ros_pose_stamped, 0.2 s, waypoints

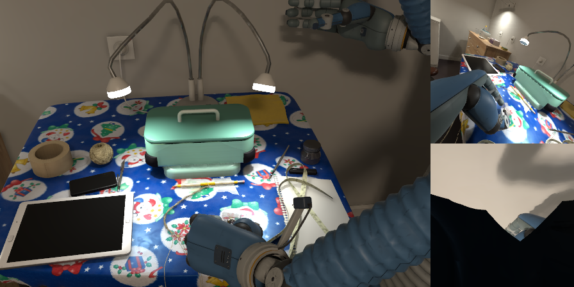R 510 -273 346, 100 3 4, 3 -100 -5, 154, tips 26 -17 196, 37 167 199, 7 168 200, -22 168 194. L 760 147 30, -27 -76 -59, -95 32 2, 19, tips 26 -43 198, 28 -108 200, 11 -70 110, -18 -67 97. Camera 842 759 674, -7 -82 -57, -100 9 -1
right_pose: {position: {x: 0.5098, y: -0.2734, z: 0.3461}, orientation: {x: -0.694, y: 0.006, z: -0.720, w: 0.028}}
right_gripper: {position: 0.1536}
right_thumb: {thumb_x: 0.0263, thumb_y: -0.0172, thumb_z: 0.1964}
right_index: {index_x: 0.0371, index_y: 0.1670, index_z: 0.1985}
right_middle: {middle_x: 0.0070, middle_y: 0.1678, middle_z: 0.1996}
right_ring: {ring_x: -0.0221, ring_y: 0.1684, ring_z: 0.1937}
left_pose: {position: {x: 0.7603, y: 0.1470, z: 0.0299}, orientation: {x: 0.525, y: -0.721, z: 0.258, w: 0.372}}
left_gripper: {position: 0.0194}
left_thumb: {thumb_x: 0.0262, thumb_y: -0.0433, thumb_z: 0.1981}
left_index: {index_x: 0.0277, index_y: -0.1075, index_z: 0.1998}
left_middle: {middle_x: 0.0112, middle_y: -0.0697, middle_z: 0.1097}
left_ring: {ring_x: -0.0183, ring_y: -0.0665, ring_z: 0.0975}

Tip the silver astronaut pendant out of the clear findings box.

left_pose: {position: {x: 0.7603, y: 0.1469, z: 0.0285}, orientation: {x: 0.523, y: -0.717, z: 0.262, w: 0.380}}
left_gripper: {position: 0.0048}
left_thumb: {thumb_x: 0.0263, thumb_y: -0.0471, thumb_z: 0.1975}
left_index: {index_x: 0.0277, index_y: -0.1042, index_z: 0.1990}
left_middle: {middle_x: 0.0111, middle_y: -0.0699, middle_z: 0.1093}
left_ring: {ring_x: -0.0183, ring_y: -0.0665, ring_z: 0.0971}
